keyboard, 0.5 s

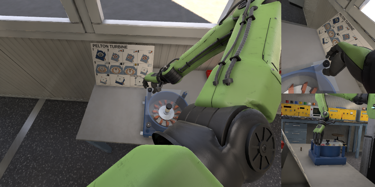R 55 576 401, 1 100 -3, -67 3 74, 40, tips 15 19 124, 24 74 126, 7 74 125, -10 40 66. Base. Head -37 57. Camera 751, 0 84 54, 100 0 0

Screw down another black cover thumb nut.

> f3 i3 q18
